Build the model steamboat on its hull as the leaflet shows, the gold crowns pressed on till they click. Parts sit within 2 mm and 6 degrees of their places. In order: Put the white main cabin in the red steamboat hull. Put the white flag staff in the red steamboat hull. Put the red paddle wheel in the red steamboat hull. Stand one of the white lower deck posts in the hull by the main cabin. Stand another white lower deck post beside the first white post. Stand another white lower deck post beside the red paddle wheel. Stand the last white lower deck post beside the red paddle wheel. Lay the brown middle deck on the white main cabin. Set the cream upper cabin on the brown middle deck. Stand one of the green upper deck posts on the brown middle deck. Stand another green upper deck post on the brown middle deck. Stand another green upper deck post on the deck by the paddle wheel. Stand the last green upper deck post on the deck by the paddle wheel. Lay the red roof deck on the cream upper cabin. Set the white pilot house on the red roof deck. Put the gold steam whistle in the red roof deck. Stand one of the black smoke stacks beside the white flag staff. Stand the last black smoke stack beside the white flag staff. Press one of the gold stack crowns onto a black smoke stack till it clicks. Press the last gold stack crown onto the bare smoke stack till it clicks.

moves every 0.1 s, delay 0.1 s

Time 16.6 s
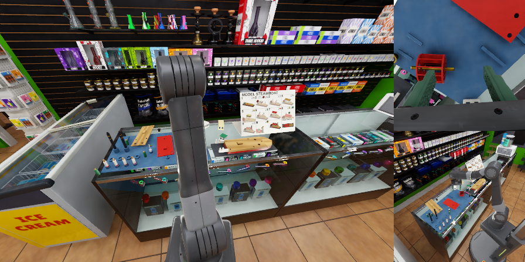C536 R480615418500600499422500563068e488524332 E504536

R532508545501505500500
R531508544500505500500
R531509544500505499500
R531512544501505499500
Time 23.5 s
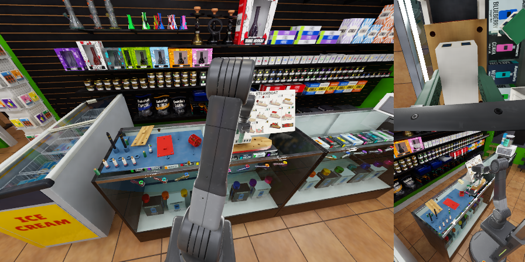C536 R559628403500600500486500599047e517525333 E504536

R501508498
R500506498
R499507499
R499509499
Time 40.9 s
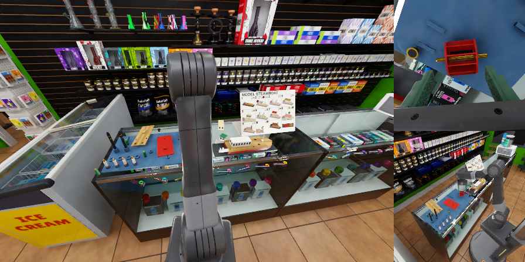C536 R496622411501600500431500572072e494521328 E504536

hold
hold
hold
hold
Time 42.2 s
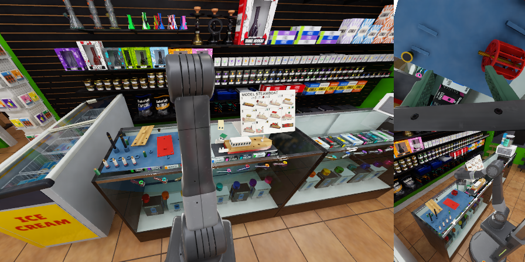C536 R493620415500600500438500578072e493522330 E504536

R481500528500520500500
R482502527500519501500
R486506522500516501500
R489508515500512500500
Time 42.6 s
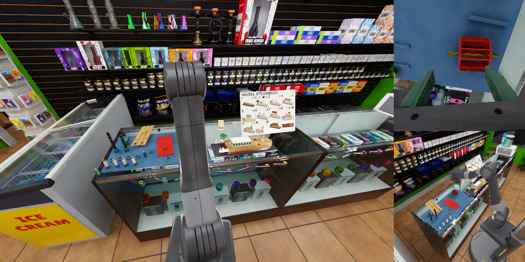C536 R485620426500600500462500593072e489528340 E504536

R494505507
hold
hold
hold
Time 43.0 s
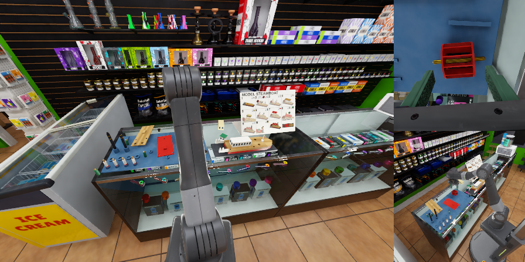C536 R482622431500600499472501596072e487531344 E504536

R502507499501501500500
R502515498
R502520498
R501520499
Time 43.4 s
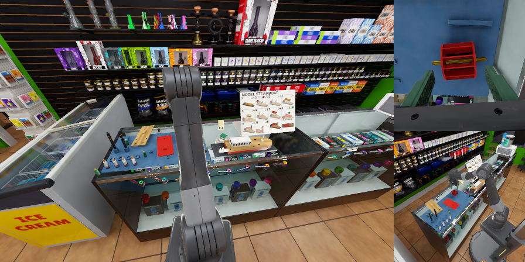C536 R483626430500600500473500596072e487531345 E504536

R500517499500501500500
R500512499
hold
R501501499
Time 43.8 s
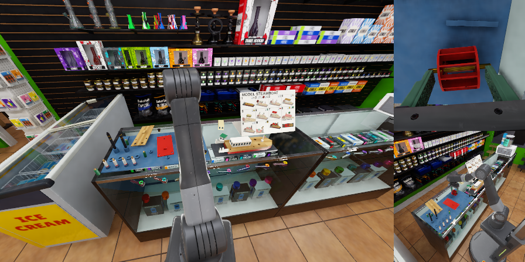C536 R483633430500600500474500597072e486533347 E504536

hold
R500499499500500501471
hold
hold
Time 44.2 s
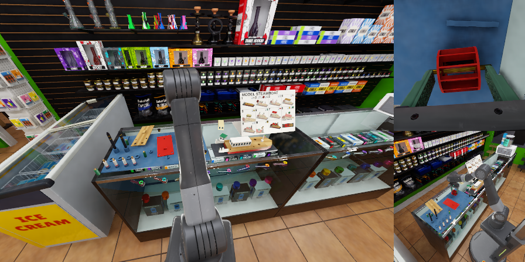C536 R483633430500600500474500597072e487533348 E504536

R501499499
hold
hold
R500497499
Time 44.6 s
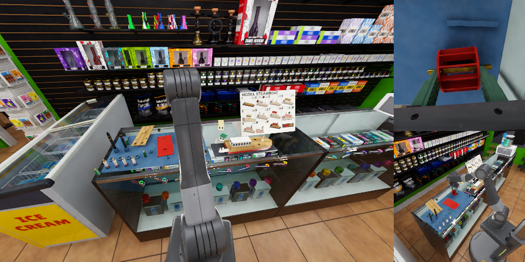C536 R483633430499600500474500597053e487533348 E504536

R500493499
R500489499
R501487499
R501489498
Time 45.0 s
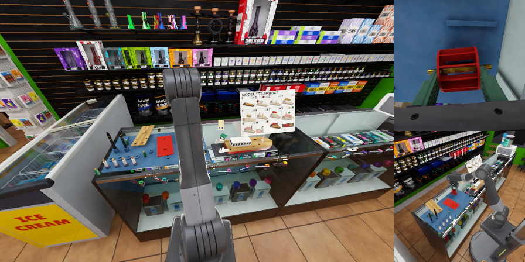C536 R483630430499600500474500597053e487532347 E504536

R501494499
hold
hold
hold
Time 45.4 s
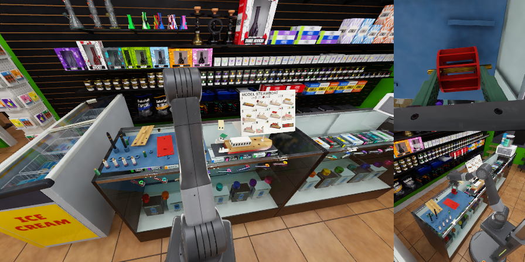C536 R483628430499600500474500597053e487532346 E504536

R506492495
R514484490501501500500
R525480483501502500500
R533481478500502499500
R539481475499502499500
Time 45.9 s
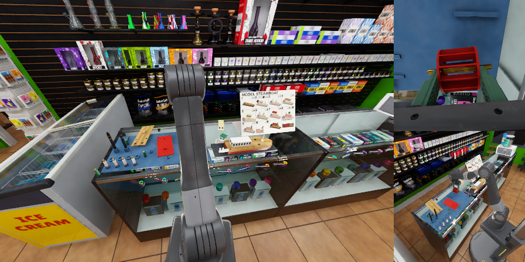C536 R488623427499600501475499597053e490528341 E504536

R541481474499502500500
R542482473500503500500
R542483472
R542485472500502499500
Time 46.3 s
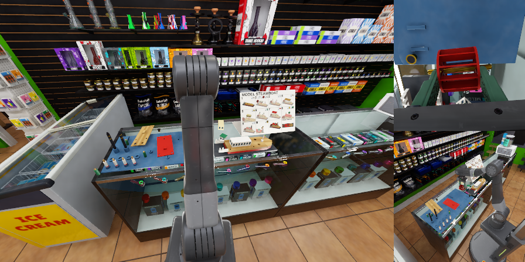C536 R505616416500600500479499598053e497522330 E504536

R541488473500503499500
R537494476
R532501479499502500500
R526509483
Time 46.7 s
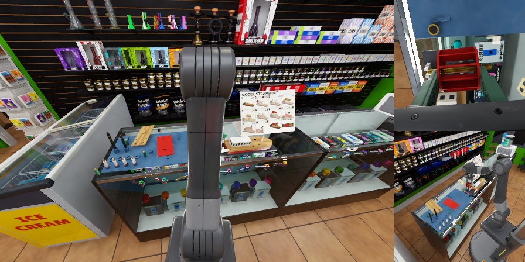C536 R522611405500600501482499598053e502518321 E504536

R520515487500502499500
R513521491
R507524494500501500500
R503522497
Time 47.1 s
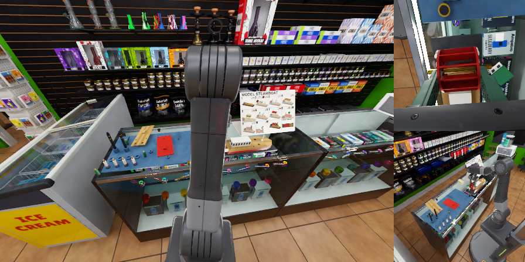C536 R531617400501600500484500599053e505518320 E504536

R501517499
R500509499
R500503499
hold
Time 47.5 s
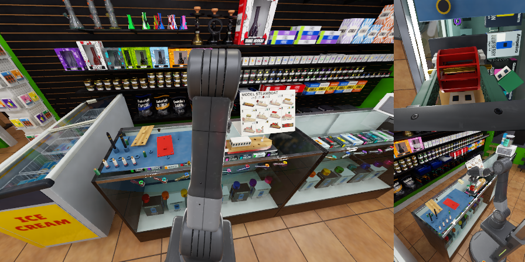C536 R532625399500600500485500599053e506519324 E504536

hold
R499503499500501500500
R499507499
R499508499
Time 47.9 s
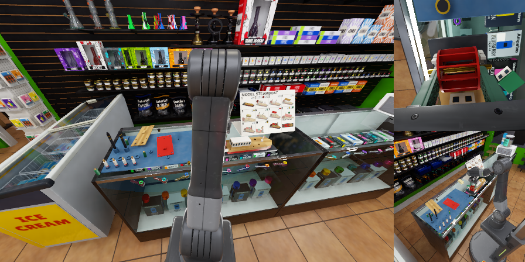C536 R532626399500600500485500599053e506520324 E504536

R500505499
R500505499
R500505499
R500506499
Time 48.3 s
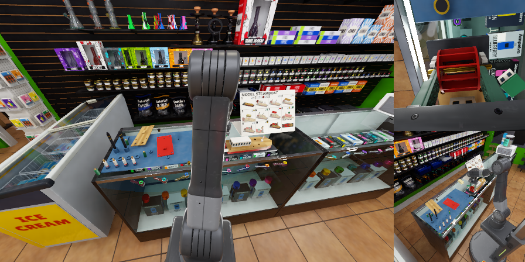C536 R532629399500600500485500599053e506520326 E504536

R500506499
R500504499
hold
hold
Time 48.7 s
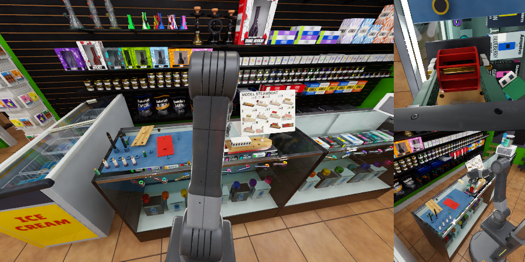C536 R532631399500600500486500599053e506521327 E504536

R500500499500500500514
R500500499500500500509
hold
hold
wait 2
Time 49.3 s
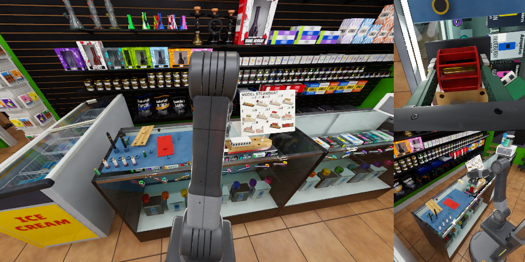C536 R532631399500600500486500599062e506521327 E504536

hold
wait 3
R499499499
hold
hold
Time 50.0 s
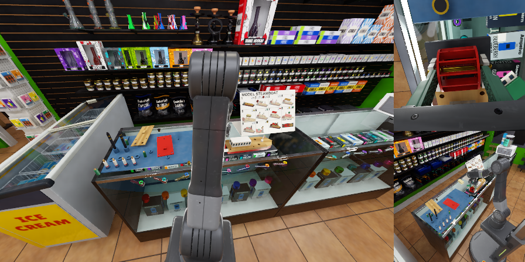C536 R532631399500600500486500599062e506521327 E504536

hold
R499489499
R498480499
R492479497500499500500
R482485495500498500500
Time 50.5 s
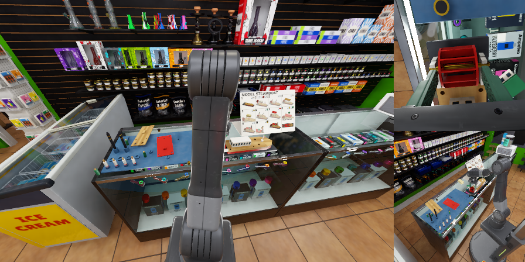C536 R531627399500600500485500599062e506520325 E504536

R469491492500495500500
R458494489500492500468
R451497487500490500500
R447498487500490500500
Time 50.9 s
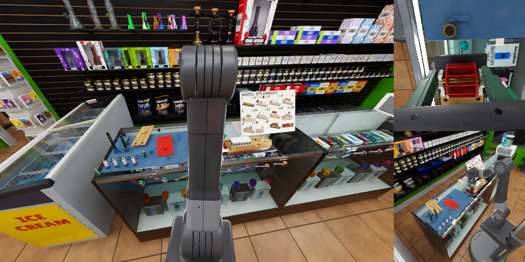C536 R519623396500600500478500598062e502518318 E504536

R446499487500490500500
R446498486500490500500
R447498486500489501500
R447498486500489501500
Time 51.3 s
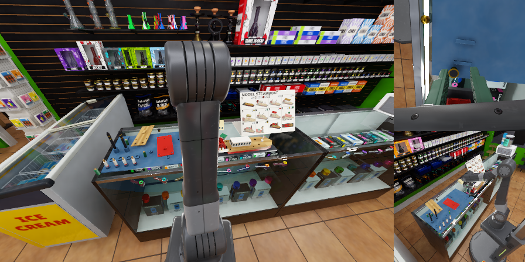C536 R497622391501600500464500593030e496516312 E504536

R447499487500490501500
R446499487499490501500
R446499487499490501500
R446499487500489501500
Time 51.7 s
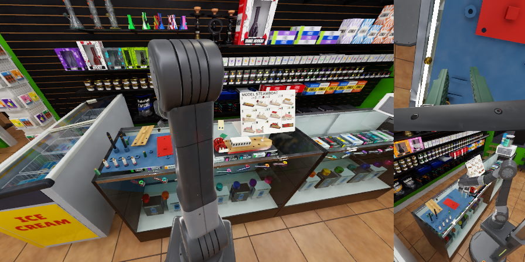C536 R474622386501600500450500587030e492516308 E504536

R447499487500489501500
R447498487500490500500
R446498487500490500500
R446499487500489501500
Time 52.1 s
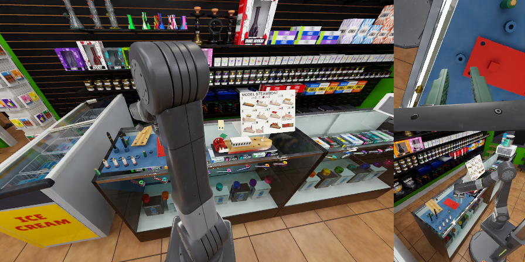C536 R451621381501600500437501578030e486516308 E504536

R447499487499489501500
R448499487499490501500
R451500488500491501500
R457502490500492501500
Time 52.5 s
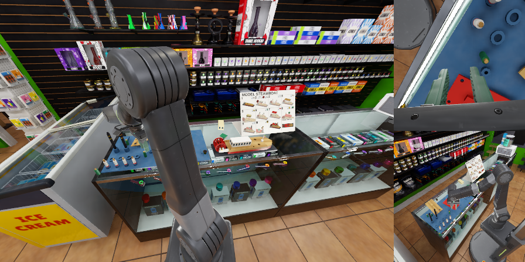C536 R428621375501600500426501567030e477518310 E504536

R469505493500494501500
R481508495500496501500
R492505497
R498501499500499500500
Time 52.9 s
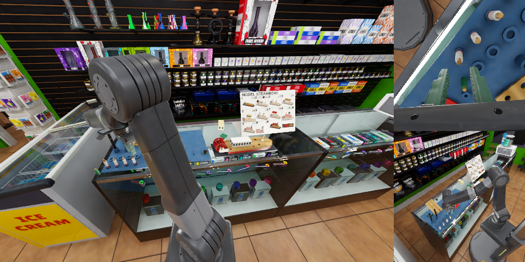C536 R414623372501600500420500560030e469521311 E504536

hold
hold
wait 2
R503500500
hold
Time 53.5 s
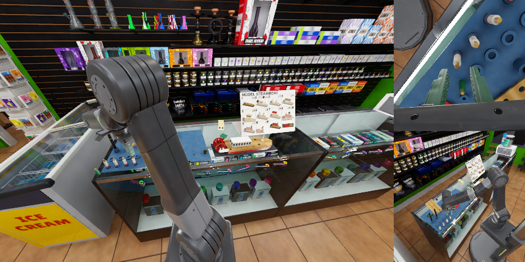C536 R413623372501600500420501559030e468521312 E504536

hold
hold
R502509498500500501500
R502519497
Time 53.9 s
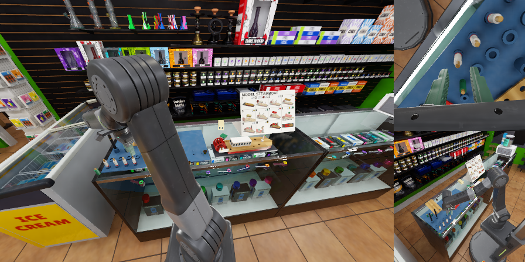C536 R414624372501600500420500559030e469521312 E504536

R502525497
R501526498
R501522499
R501515500
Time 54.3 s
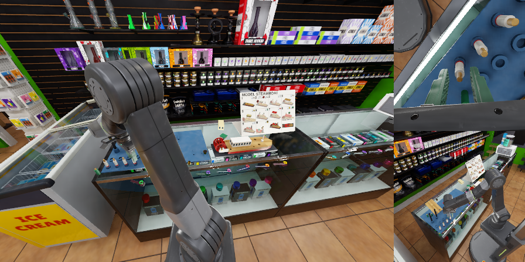C536 R414635371500600500420500559030e465523314 E504536

R501507500
hold
hold
R502500499500500500477
hold
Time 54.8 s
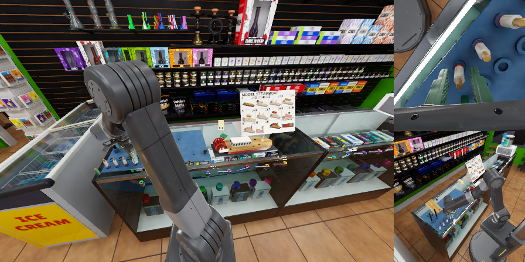C536 R414638371500600500420500559030e464524315 E504536

hold
hold
hold
hold
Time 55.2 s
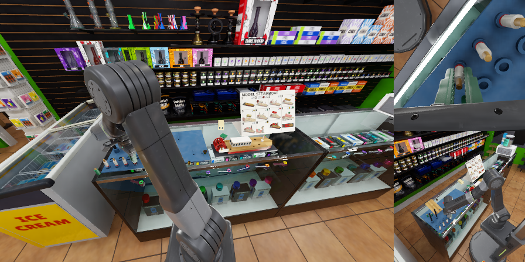C536 R414638371500600500420500559012e464524315 E504536

R501496500
R501491500
R501487499
R500485499
R500488500
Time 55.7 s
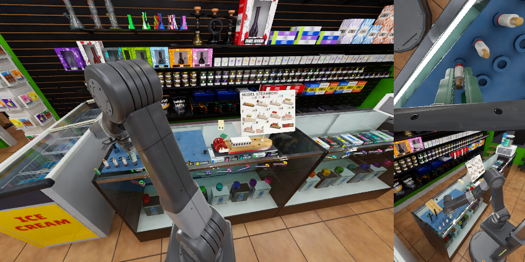C536 R414635371500600500420500559012e465523314 E504536

R501493500
hold
hold
hold
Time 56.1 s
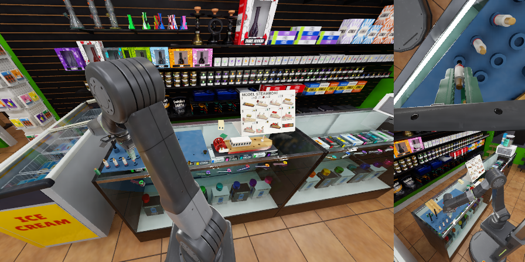C536 R414631371500600500420500559012e466522313 E504536

R505489501
R511478502
R521474505
R531478508
R542482511
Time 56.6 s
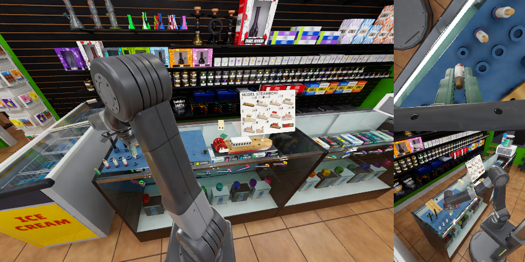C536 R419624372500600500420500559012e471520311 E504536

R551486513
R555490515
R556494515
R557497515
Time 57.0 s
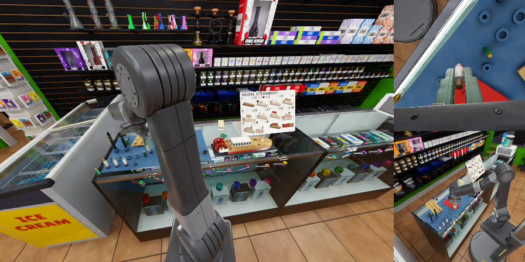C536 R438618378499600500420500559012e482517308 E504536

R557498516
R557498516
R557497515
R557497515
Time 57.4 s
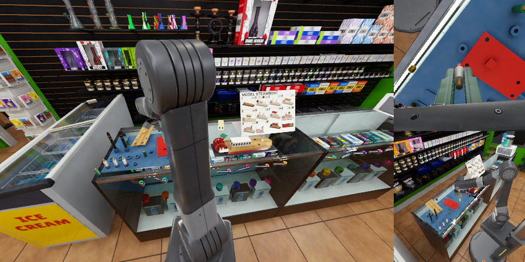C536 R462617384499600500420500559012e490516307 E504536

R557498515
R556498516
R556498516
R557498516
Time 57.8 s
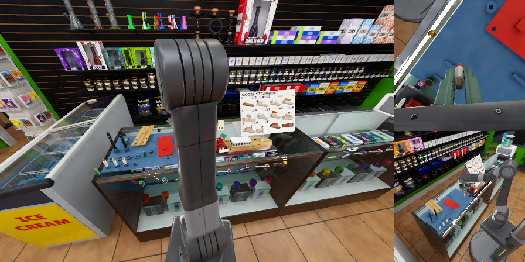C536 R486616391499600500420499559012e495515309 E504536

R557498516
R557498516
R556498515
R556498515
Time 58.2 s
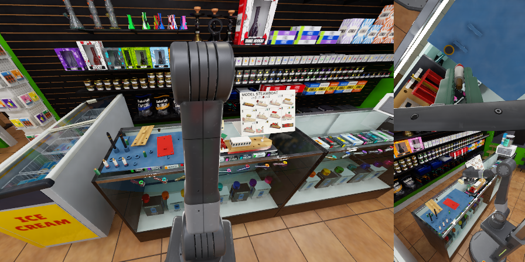C536 R510615397499600500420499559012e499517315 E504536

R557497516
R557498516
R556498516
R556498515
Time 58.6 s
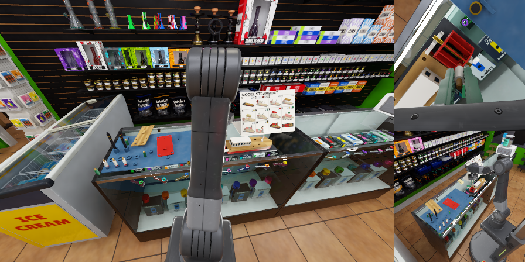C536 R534615404499600500420500559012e506519323 E504536

R556498515
R555500515
R554503514
R551508513
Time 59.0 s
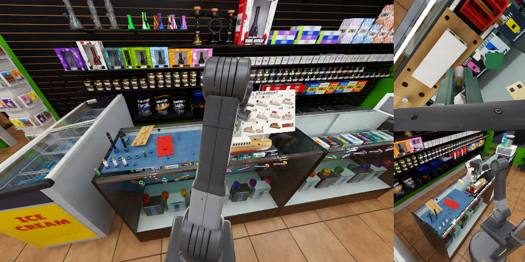C536 R558614410500600500420500559012e516525334 E504536

R545512512501500499500
R534518509
R523521505
R512522502
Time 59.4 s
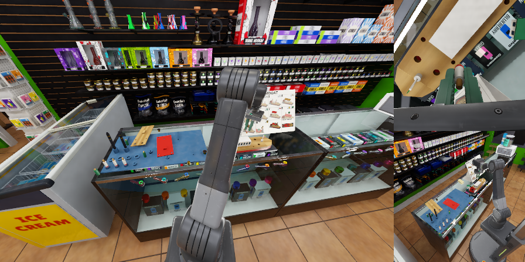C536 R577620416500600500420500559012e526532343 E504536

R504518500
R500510500
R499503499
hold
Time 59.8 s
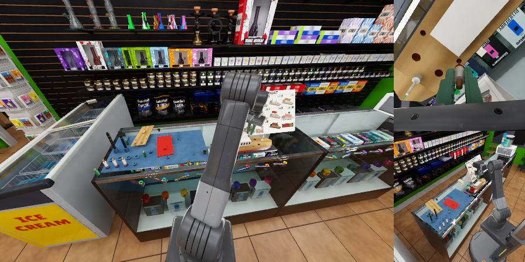C536 R581627416500600500420500559012e529535346 E504536

hold
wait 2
R498499499
R496499499
hold
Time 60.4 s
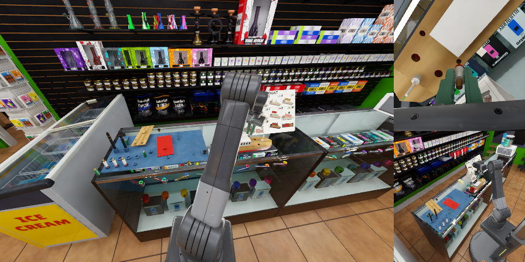C536 R580628416500600501420500559012e529535346 E504536

hold
hold
R500502498
R500506497500500499500
R500507497
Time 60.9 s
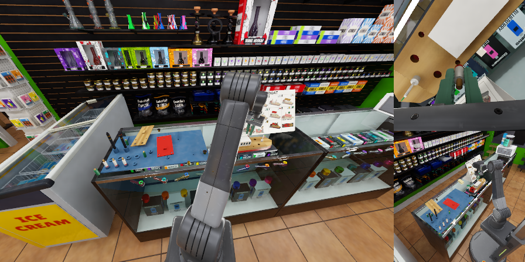C536 R580628416500600501420500559012e529535346 E504536

R499505498
R499504499
R499505499
R499505499
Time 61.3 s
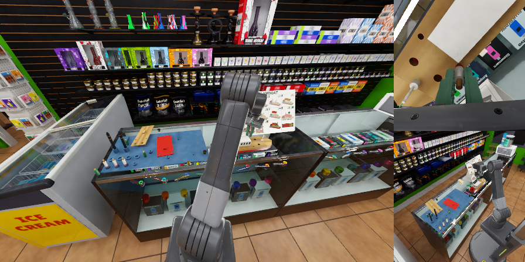C536 R580631416501600500420501559012e529535347 E504536

R499505499
hold
hold
hold
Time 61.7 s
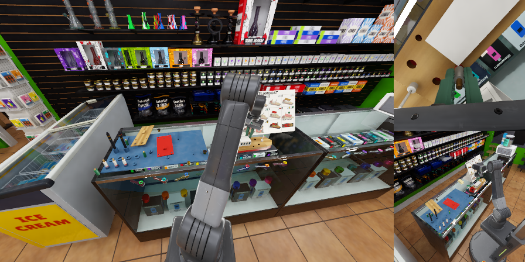C536 R580633416501600500420501559012e529536347 E504536

R500500499500500500515
R500500499500500500510
hold
hold
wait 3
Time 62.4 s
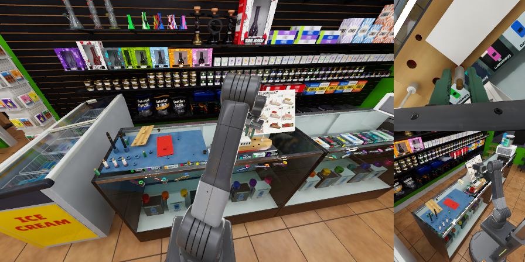C536 R580633416501600500420501559022e529536348 E504536

hold
R499488499
R498477499
R496473498
R493476497
R481482495500498500500
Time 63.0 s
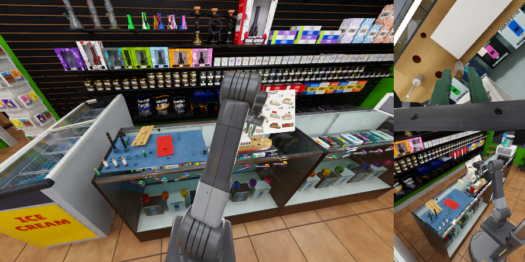C536 R580626416501600500420501559022e528534345 E504536

R468490491500496500508
R455495488500494500500
R447497485500493500500
R443498484500493500500
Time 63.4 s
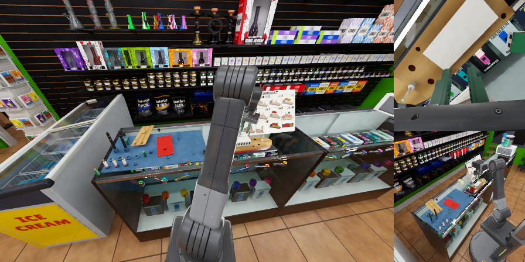C536 R568621413501600501417501555022e521528339 E504536

R443499484500493500500
R444500484500493501500
R444499484500493501500
R444499484500493500500
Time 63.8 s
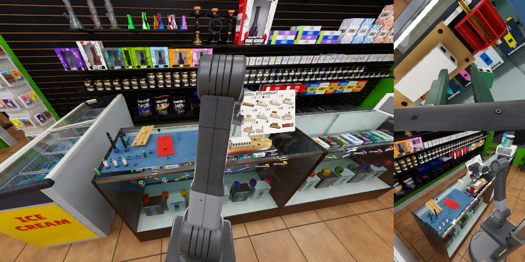C536 R544621406501600501411501546030e510522329 E504536

R443499484500493500500
R444499484500493501500
R444499484500493501500
R444499484500493501500
